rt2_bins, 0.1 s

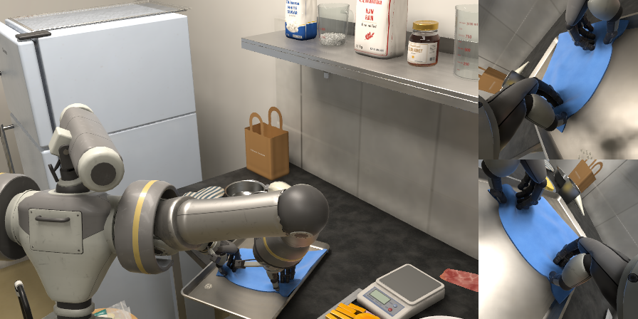R 367 -406 17, 2 -9 -100, 100 1 2, 17, tips 13 28 102, 18 57 104, 4 60 104, -10 59 102, -24 61 92. L 408 -263 17, 7 5 -100, -80 60 -2, 17, tips 13 -28 102, 17 -56 104, 4 -60 104, -10 -59 102, -23 -60 91. Camera -757 -597 886, 89 22 -41, 21 -98 -5

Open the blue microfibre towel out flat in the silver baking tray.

0 129 128 128 128 128 128 255 128 128 128 127 127 127 128 127 127 128 127 128 128 127 128 129 128 128 128 128 128 255 128 128 128 128 128 128 128 129 127 128 129 128 128 129 128
